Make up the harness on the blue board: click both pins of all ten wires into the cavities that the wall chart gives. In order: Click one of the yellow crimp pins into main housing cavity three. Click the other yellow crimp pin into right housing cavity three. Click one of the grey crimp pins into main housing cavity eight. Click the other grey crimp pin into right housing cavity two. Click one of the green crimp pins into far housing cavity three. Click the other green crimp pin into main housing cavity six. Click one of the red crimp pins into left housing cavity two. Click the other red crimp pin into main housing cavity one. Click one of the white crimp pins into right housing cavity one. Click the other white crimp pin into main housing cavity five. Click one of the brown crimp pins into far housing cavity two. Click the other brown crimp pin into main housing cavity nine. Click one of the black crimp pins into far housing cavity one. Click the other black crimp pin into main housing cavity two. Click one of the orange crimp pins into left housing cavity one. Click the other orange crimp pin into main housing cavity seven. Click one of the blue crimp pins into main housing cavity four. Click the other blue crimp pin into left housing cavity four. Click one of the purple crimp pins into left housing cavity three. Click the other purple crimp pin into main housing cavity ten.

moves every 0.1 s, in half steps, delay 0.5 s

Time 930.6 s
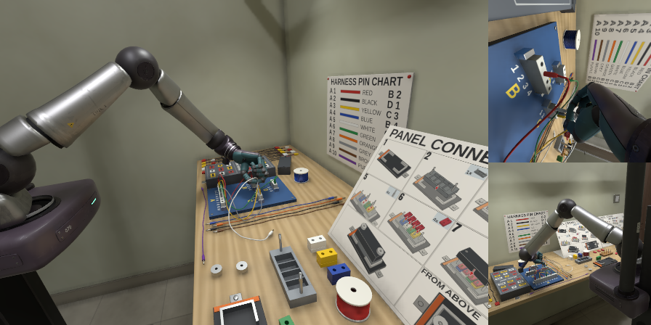C521 R502584420514562423598500518000t518541606i520549607m507544571r490540563l479539556e435486400

R492526497t501507497i501494497m500501498l500501499
R489528496t501504498i501496498m500500501r500501501l500500501
R489522496m500500504r500501502l500499503
Rr500500503
R488520499m500500504r500500503l501499503
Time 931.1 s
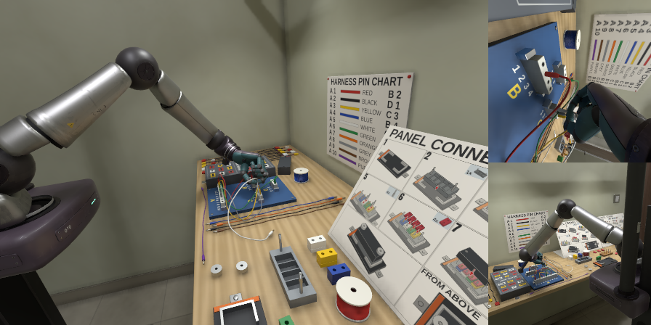C521 R502584420515562423598499518000t517540606i520549607m507544566r490540559l479540553e435486400

R489520501
R492520502t501505499i500494498
R496520502
Rt502506498i501493497m500500499
R497518499
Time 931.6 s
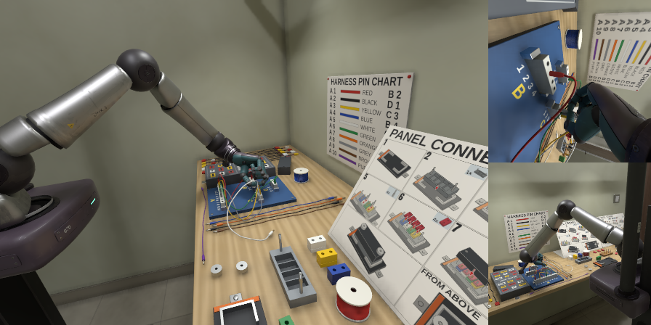C521 R502586420515562423598499518000t517540605i520550607m507544567r490542559l478540554e435487401

R496514497t505508496i502492495r500500499l500500499e508510498
Ri502491495
Rt505509496i502491494m499500499l500501499
Ri502490494r500500499l500501499
Rt506510495m500500499
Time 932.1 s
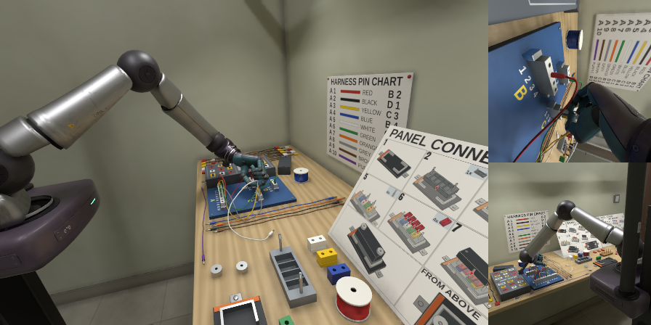C521 R502586420515562423598499518000t514540606i519550608m507544570r490541562l479540556e436488401

Ri502489493m500500499r500500499l500500499
Rt506511495r500500499
Rt506512494i502488492m500500498
hold
Rt506513493i502487491r499501499l500501499
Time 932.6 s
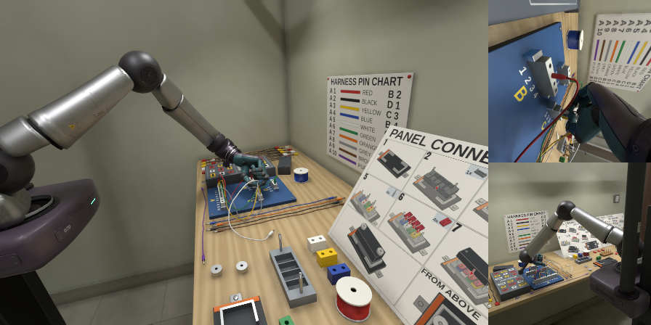C521 R502587420515562423598499518000t513540605i519550607m506544568r490541561l479540555e436488401

hold
R492510497
R492500497t507514492i503486490m500500499r500500499
R492492497t506513492i502486491
Rt505507496i501494495m500500502r500499501l501499501
R493492499t504496500i499505499m500499505r500498504l501499504
Rt503490503i498512501m500500506r500499507l501498506
Rt503489503i497511501m500500506r500499506
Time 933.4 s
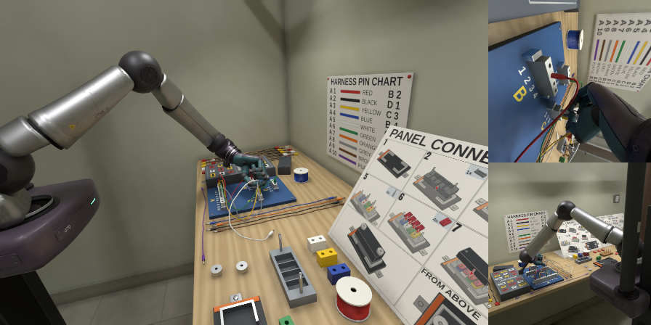C521 R503587420515562423598499518000t513541605i520550607m506544566r490542559l478541553e436488400

Rt502491501i498510501m500500502r500501503
Rt500497499i499503500m500500502r500500501l500500501
R501500497t500501499m500500502r500500501
R500498500i500498500
R499496503
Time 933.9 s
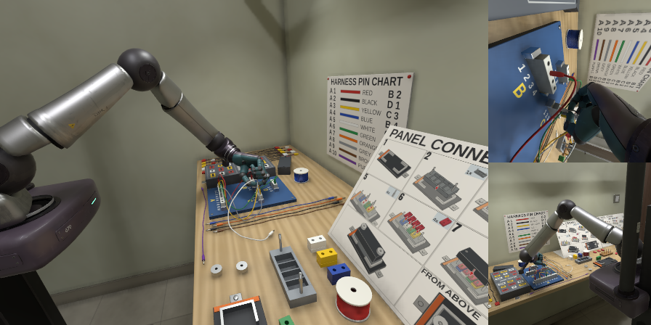C521 R502586420514562423598500518000t517536606i519557607m506544570r490540564l479539558e436487400

R496490511
R493482519
R492466526
R492438530
R494416520504502498500
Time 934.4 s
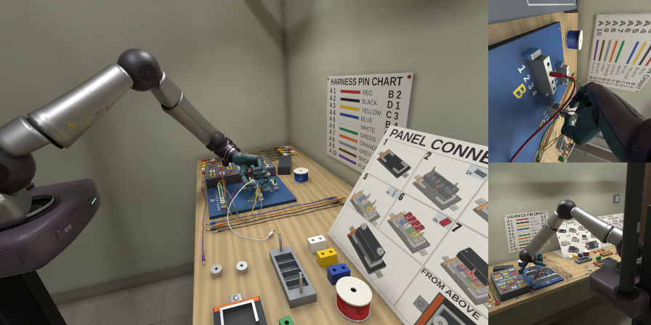C521 R502585420514562423598500518005t518532606i518562608m507544574r490540566l479539559e436487400

R498414492515506495500
R500432458530510493500e489428439
R505456431538514491500
R503474419541516489500
R504488414542518491500
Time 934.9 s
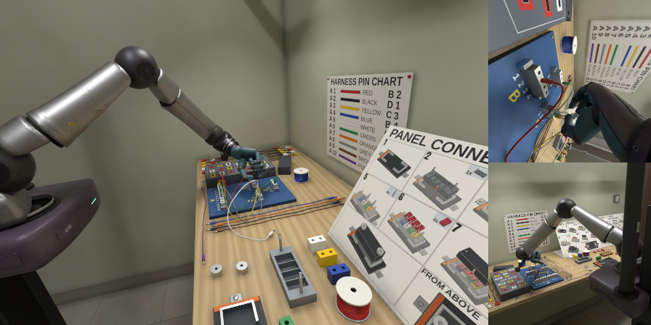C521 R501581424514562423598500518005t518533606i518562608m507544574r490540566l479539559e434485401

R505498412542518491500
R505504412542520491500
R505508412542520491500
R505508412543520493500e492464433
R505508412541520494500e492468433
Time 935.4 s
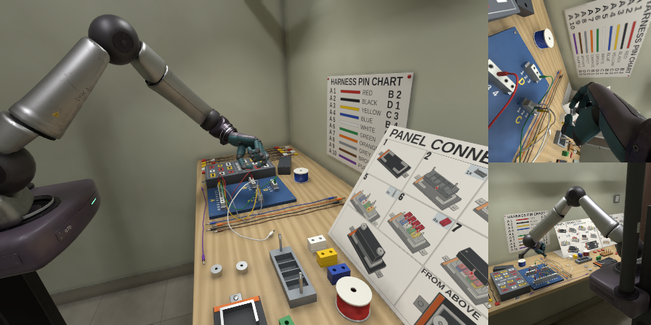C521 R502568416513576437599491509005t518533606i518562608m507544574r490540566l479539559e431471390

R505508412542520496500
R505512413542522496500
R505516413542522496500
R505526418540524496500
R503538423540522496500
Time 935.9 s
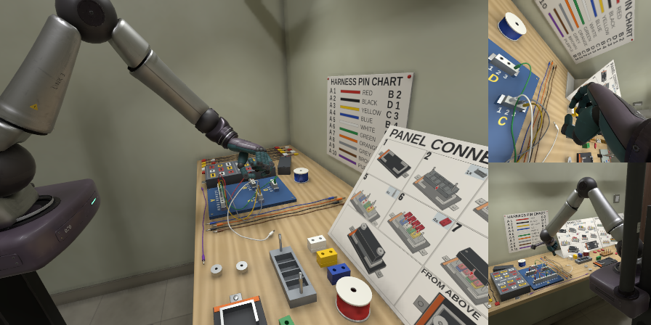C521 R503570401511590458599485494005t518533606i518562608m507544574r490540566l479539559e429461376

R503550432541524498500
R501560442541524498500
R501570451539524499500
R499578456536522501500
R500576462531520501500
